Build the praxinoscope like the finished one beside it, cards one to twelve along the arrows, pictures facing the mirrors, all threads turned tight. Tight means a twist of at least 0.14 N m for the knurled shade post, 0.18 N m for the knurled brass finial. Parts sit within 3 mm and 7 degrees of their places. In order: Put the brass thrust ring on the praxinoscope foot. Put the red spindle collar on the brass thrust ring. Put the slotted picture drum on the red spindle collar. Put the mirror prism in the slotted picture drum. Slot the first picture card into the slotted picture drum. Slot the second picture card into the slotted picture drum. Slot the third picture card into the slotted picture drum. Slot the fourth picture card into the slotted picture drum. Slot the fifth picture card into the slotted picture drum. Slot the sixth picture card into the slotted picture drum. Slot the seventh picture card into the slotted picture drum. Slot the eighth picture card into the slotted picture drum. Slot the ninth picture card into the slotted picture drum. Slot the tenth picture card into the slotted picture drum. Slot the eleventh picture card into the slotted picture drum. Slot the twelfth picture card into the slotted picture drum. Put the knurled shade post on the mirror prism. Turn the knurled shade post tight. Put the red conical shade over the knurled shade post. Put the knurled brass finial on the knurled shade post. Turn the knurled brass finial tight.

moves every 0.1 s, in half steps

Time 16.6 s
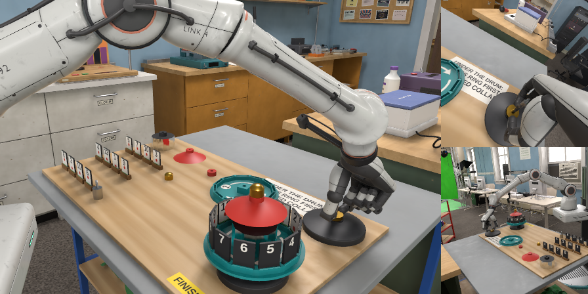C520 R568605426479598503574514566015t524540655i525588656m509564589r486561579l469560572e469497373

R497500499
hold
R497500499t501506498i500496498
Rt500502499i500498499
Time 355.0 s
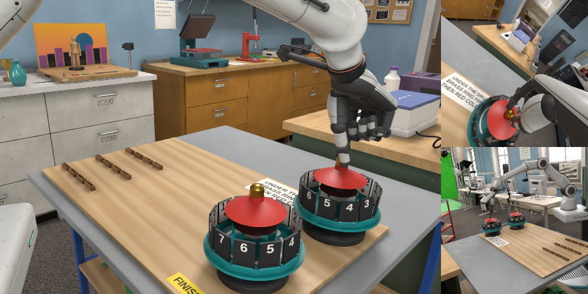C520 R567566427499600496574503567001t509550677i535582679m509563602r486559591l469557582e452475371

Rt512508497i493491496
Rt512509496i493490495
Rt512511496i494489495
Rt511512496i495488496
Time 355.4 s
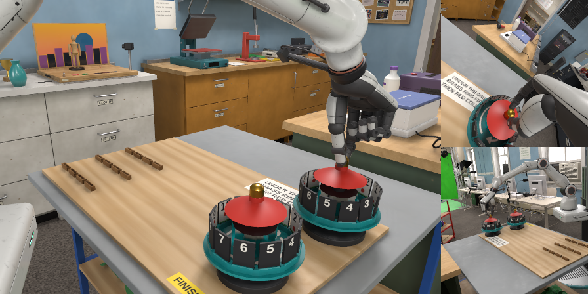C520 R567567427498600496574504567007t517546676i526586679m509563602r486559591l469557582e452475371

Rt510513496i497487496
Rt504498500i497500500
Rt502496500i499503500
Rt500494500i499504500
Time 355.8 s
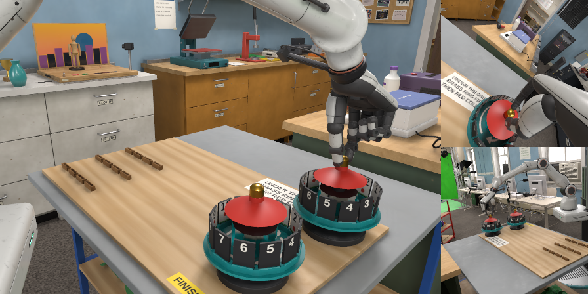C520 R567566427498600496574503567012t522543676i522589679m509563602r486559591l469557582e452475371

Rt497496500i503503500
Rt490500500i510500500
Rt484505500i515496500
Rt484509500i514492500
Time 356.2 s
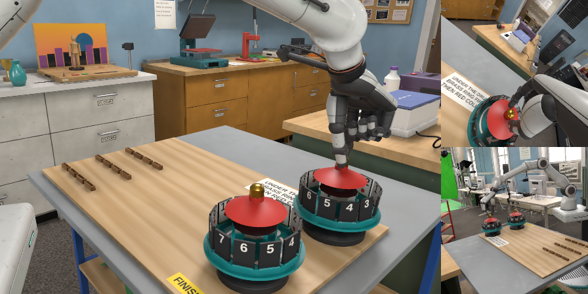C520 R567566427499600496574503567011t508543677i535588679m509563602r486559591l469557582e452475371

Rt492509500i508492500
Rt502511499i500490498
Rt509512499i494487497
Rt510512498i493487496
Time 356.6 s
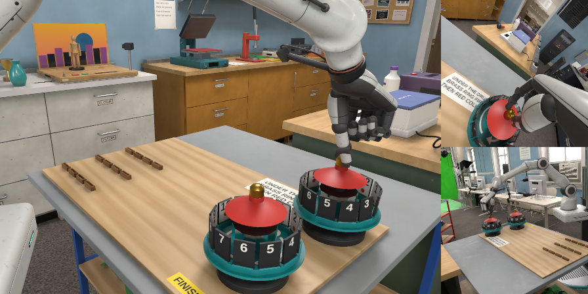C520 R567566427499600496574503567000t506553676i538580679m509563602r486559591l469557582e452475371

Rt510507499i494490497
Rt511506499i495491496
Rt512506499i494491496
Rt512507498i493491496
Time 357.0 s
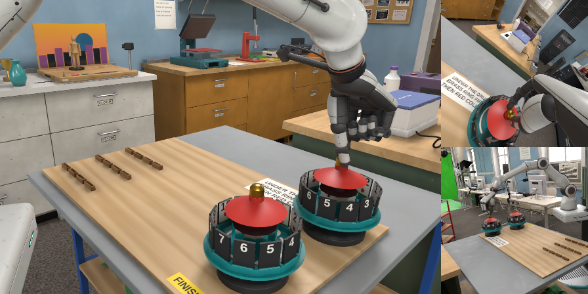C520 R567566427499600496574504567001t509550677i534583679m509563602r486559591l469557582e452475371

Rt513508497i493490496
Rt513509496i493489495
Rt512511496i494488495
Rt511512496i495487495
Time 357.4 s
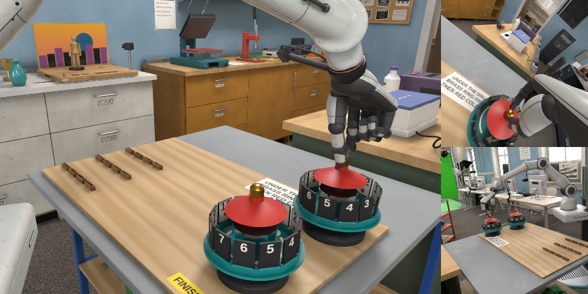C520 R567567427498600496574504567007t518546676i525586679m509563602r486559591l469557582e452475371

Rt509513496i498487496
Rt502497500i498502500
Rt501494500i500505500
Rt499495500i502504500
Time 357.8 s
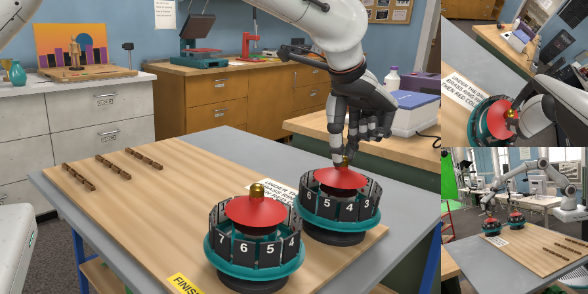C520 R567566427499600496574503567013t522542676i522590679m509563602r486559591l469557582e452475371

Rt493498500i507502500
Rt486503500i513497500
Rt483507500i515493500
Rt488509500i511492500
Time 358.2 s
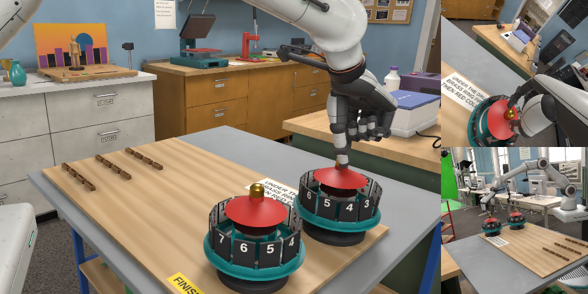C520 R567566427499600496574503567008t505545676i538586679m509563602r486559591l469557582e452475371

Rt498510500i503491499
Rt506512499i496488497
Rt510513498i493487496
Rt511507499i494490497
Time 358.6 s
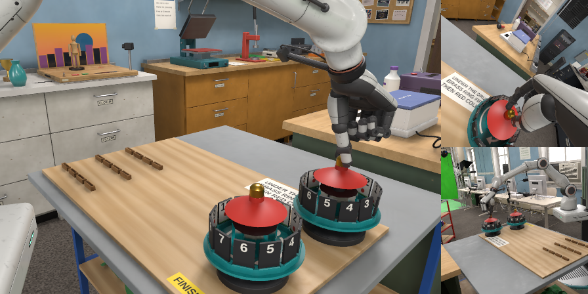C520 R567566427498600496574503567000t506554676i538580678m509563602r486559591l469557582e452475371

Rt511506499i495491497
Rt511506499i494491497
Rt511507498i493491496
Rt513508497i493490496
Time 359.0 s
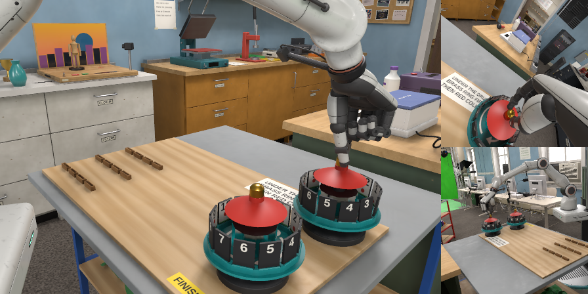C520 R567566427499600496574503567003t511549677i533584679m509563602r486559591l469557582e452475371

Rt513509496i493489495
Rt512511496i494489495
Rt511512496i495487495
Rt509513496i497487496
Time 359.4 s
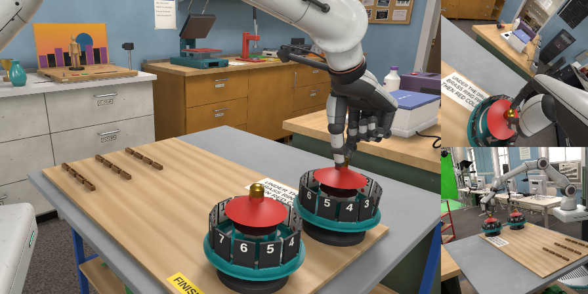C520 R567567427498600496574504567008t520546676i523587679m509563602r486559591l469557582e452475371

R497496499t503498500i497501500
Rt501495500i499504500
Rt500494500i500504500
Rt496497500i505503500
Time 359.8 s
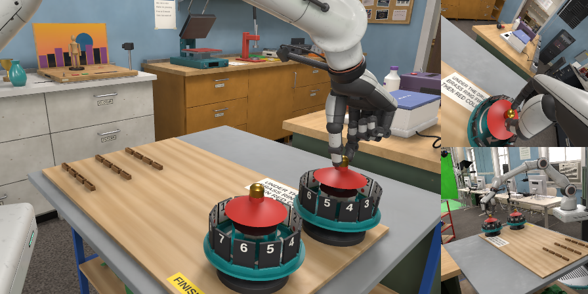C520 R567566427499600496574503567015t521541676i522590679m509563602r486559591l469557582e452475371

Rt489501500i511499500
Rt483506500i515495500
Rt485508500i514492500
Rt493509499i506491499
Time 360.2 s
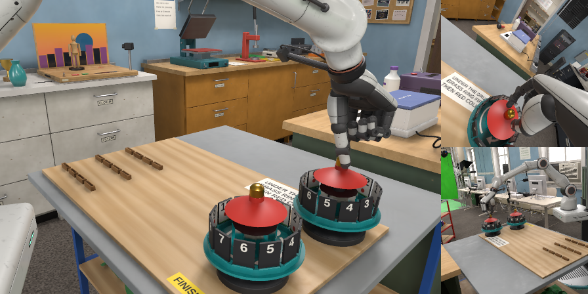C520 R567566427499600496574503567006t503547676i540585679m509563602r486559591l469557582e452475371

Rt503511499i498489498
Rt510513499i494487497
Rt512508500i494490497
hold
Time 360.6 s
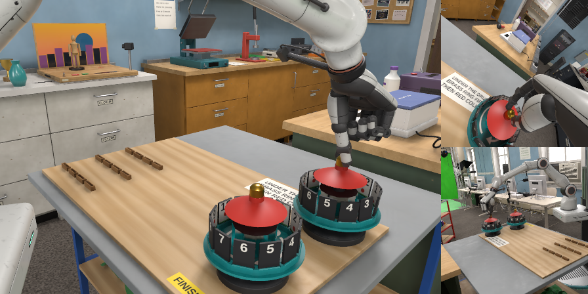C520 R567566427499600496574503567000t507553676i537580679m509563602r486559591l469557582e452475371

Rt511506499i494491497
Rt512506498i494491496
Rt513507498i493491496
Rt514508497i493490495
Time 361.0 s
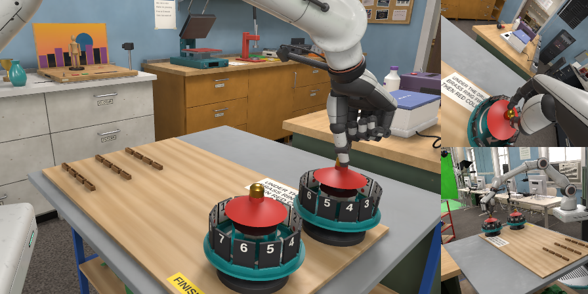C520 R567566427499600496574504567003t510550676i532584679m509563602r486559591l469557582e452475371

Rt514509497i493489496
Rt514510496i494488495
Ri496487496
Rt508512497
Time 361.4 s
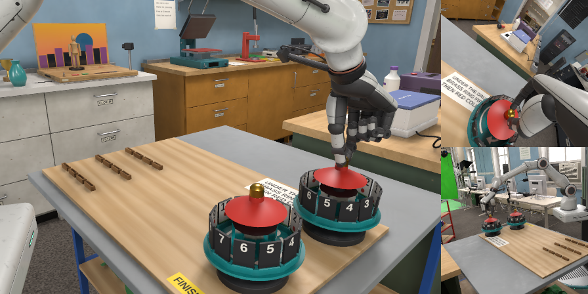C520 R567567427498600496574504567007t517546676i524586679m509563602r486559591l469557582e452475371

Rt506507498i499492497
Rt505498500i499501499
Rt505494501i499505500
Rt504494500
hold
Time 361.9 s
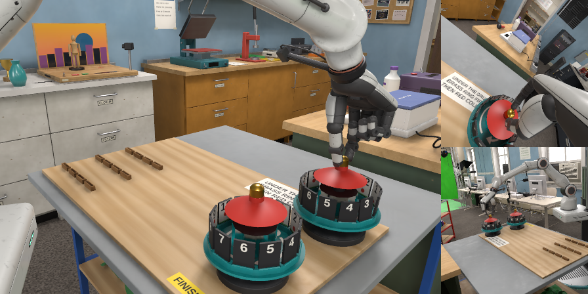C520 R567566427499600496574503567014t521541676i522590679m509563602r486559591l469557582e452475371

hold
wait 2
Rt500501501m500499502r500499502l500499501
Ri499501499m500499504r499499502l500499502
Rm500500502r499499502
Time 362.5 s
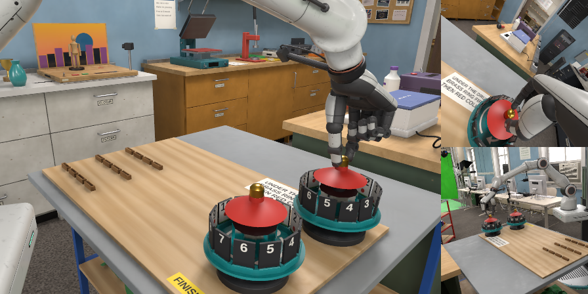C520 R567566427499600496574503567015t522540677i522591679m509562604r486558592l469556583e452475371

R497502499502500499500m500500502r500499502l501499502
R498506496505500497500i500501500
R498504496505500497500
R498500496
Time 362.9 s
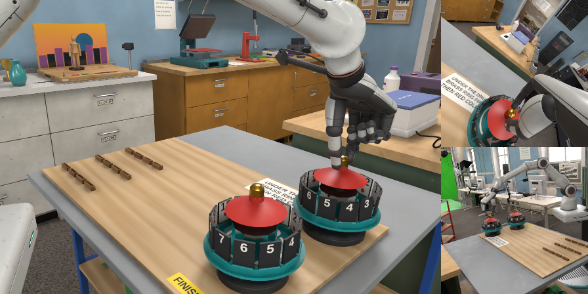C520 R567568427500600499574501567015t522541677i522592678m509562606r486557594l470555585e452475370

hold
hold
Rt500504500i500498500
Rt499506500i500496500
Ri500496500
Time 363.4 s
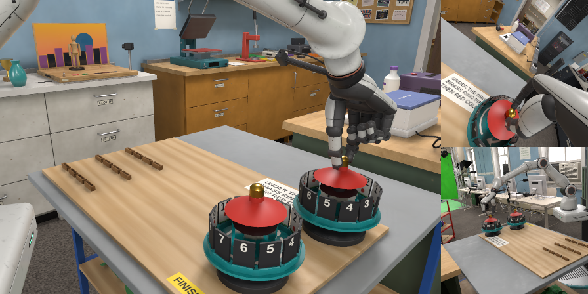C520 R567568427500600499574501567011t522544677i522590678m509562606r486557594l470555585e452475370

Rt500502500i500496500
Ri500499500
Rt501513497i502489497m500500497r500501498l500501498
Rt502524492i503479492m500499495r500500496l501500496
Rt503531489i505472489r500500496l501501496
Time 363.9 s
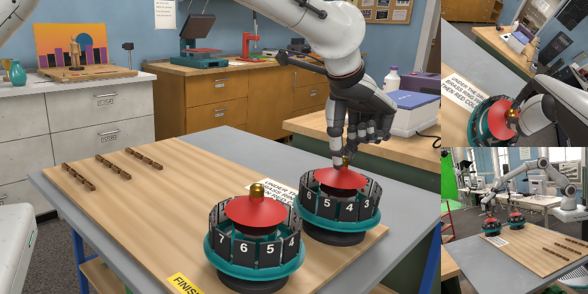C520 R567568427500600499574501567006t521547677i522586678m509562603r486557592l470556583e452475370

R499496498500502500500m500500495r500500496l501501496
R499496498500510500500m500500495r500500496l501501496
R497496499500520500500m500500496r500500496
R497496499500522500500m500500496r500501496l500501497
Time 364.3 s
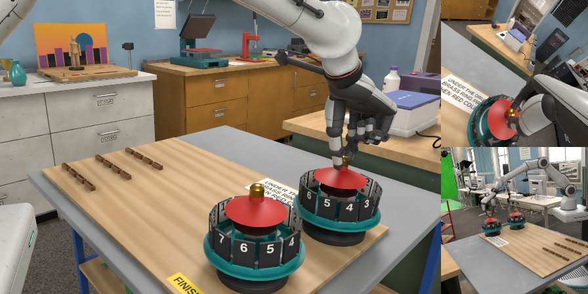C520 R567568427500600500579501561005t520547676i523586678m509562597r486557587l470557578e450474371

R498496501499522498500m500500496r499501496l500501497
R499496498499522498500t505529489m500500496r499501496l500501497
R499496498499524498500t507530489m500500496r499501496l500501497
R499496498500524500500
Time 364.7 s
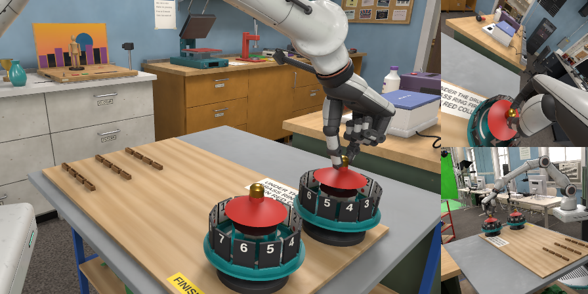C520 R567568427500600500589500546005t518547676i524586678m510562592r486558582l470558574e448472372

R499496498498522501500m500501497r500502498l500501498
R499496498497522499500
R499496498497522499500t510530489m500502498r500502499
R499496498498518501500
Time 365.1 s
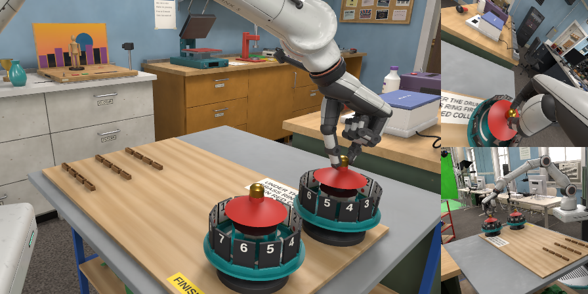C520 R567568427500600500595500531006t517547676i524586678m510563589r486560580l469559572e446471374

R501496497500512500500
R501496497500508500500
R499496498498508501500t512530489r499501499
R499496498498508501500
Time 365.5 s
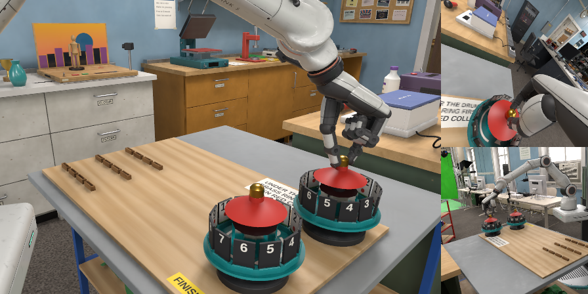C520 R567568427500600500597500524007t517547676i524586677m510564588r486560579l469559572e446472374

R498496496500508500500
R498496496500510500500
R499496498498510501500t513531489i502474490
R499496498498508501500
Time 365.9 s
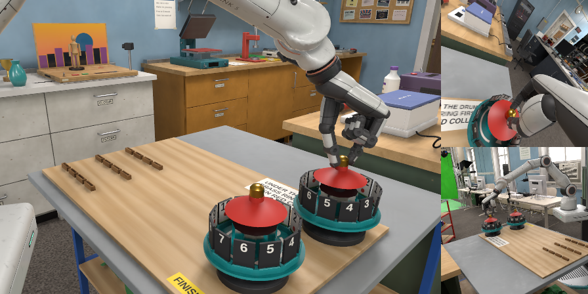C520 R567568427500600500598500518007t518547676i524586677m510564588r485561579l469559572e446472375

R499496498500508500500
R498496496499510498500
R498496496500510500500
R499498498500496500500
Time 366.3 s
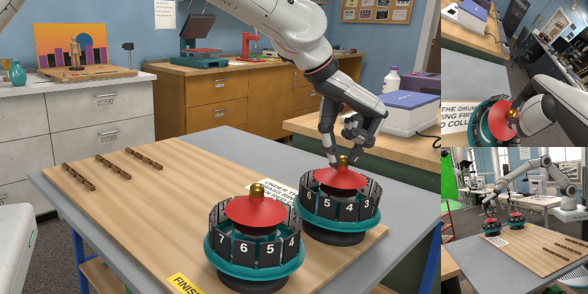C520 R567568427500600500599500513007t518547676i522586677m510564588r485561579l469559572e446472376

Rt514531489i504475491
hold
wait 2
Rt507516495i502487496
Rt499500500i500499500
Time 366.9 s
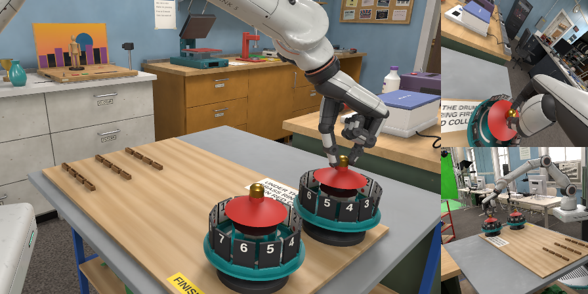C520 R567568427500600500599500517007t519546677i522586677m510564588r485561579l469559572e446471375

Rt500499500i500501500
Rt501499500i500502500
Rt501499500i499502500
Rt501498500i499502500
Rt502491500i499509500m500498506r500498505l501498505
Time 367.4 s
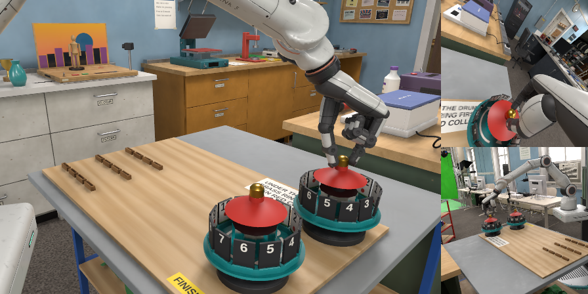C520 R567568427500600500599500516012t518543677i522589678m510564588r485561579l469559572e446472375

Rt503486499i500514500m500499506l500498505
Rt502490499i500510500m499498510r501496506l501498508
Rt501495500i500505500m499499508r500499507l501498506
Rm499500508r500499506l500500504
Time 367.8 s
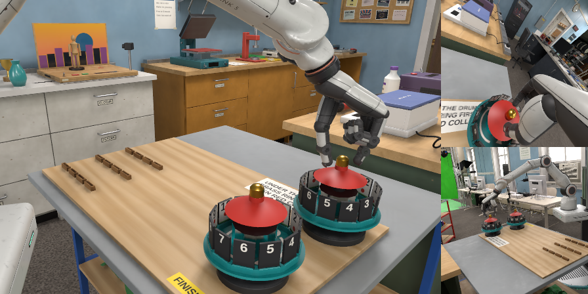C520 R567568427500600500599500516030t521531676i521602678m509562599r486557587l469556580e446472375

Rm500500503r500501505l500500502
Rm500500503r500500503l501500502
R499496498m500500503r500500503
R498480496l501500502
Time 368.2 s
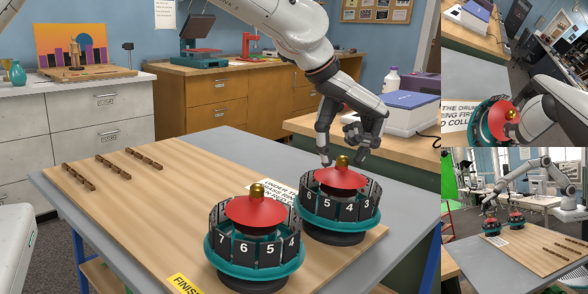C520 R567568427500600500599500516030t521530677i521603678m509561604r486557593l470556583e446472375

R495452494l500499501
R485438474
R466446448
R454462427
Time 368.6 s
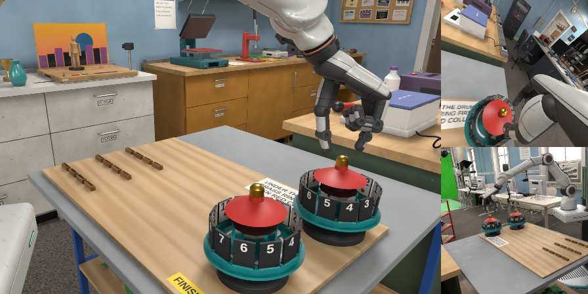C520 R564558421501600500599500516031t521530677i522603678m509562605r486557594l469555584e440466371

R453474421501500502500
R456482428
R466488443
R477492464
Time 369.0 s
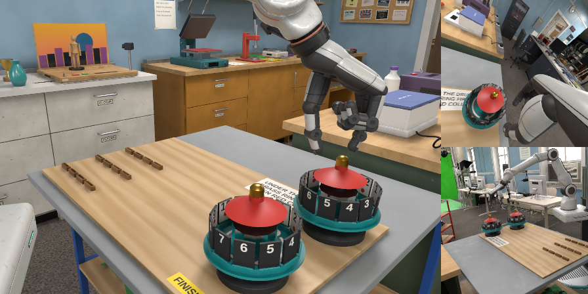C520 R555553406501600501599499516031t521530677i522603678m509562605r486557594l469555584e429459363

R489498483
hold
hold
hold
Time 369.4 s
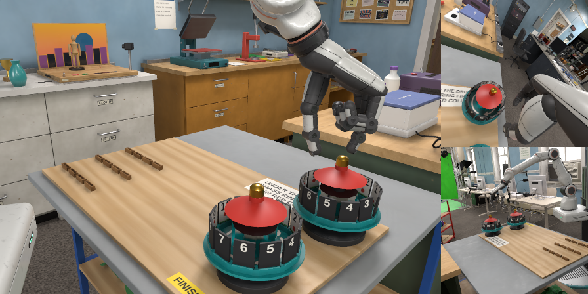C520 R553553405500600500599500516031t521530677i522603678m509562605r486557594l469555584e428458363

R497498499
hold
hold
hold
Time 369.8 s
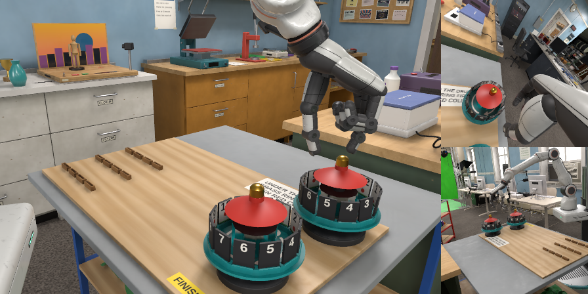C520 R553553405500600500599500516031t521530677i522603678m509562605r486557594l469555584e428458363

hold
hold
hold
hold
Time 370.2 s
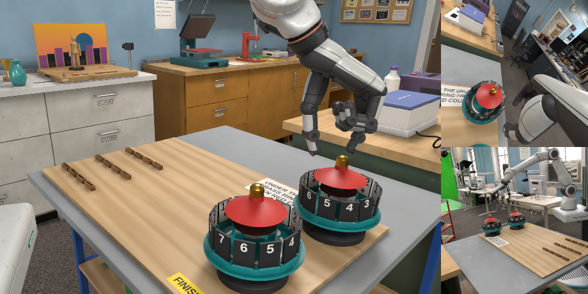C520 R553553405500600500599500516031t521530677i522603678m509562605r486557594l469555584e428458363

done
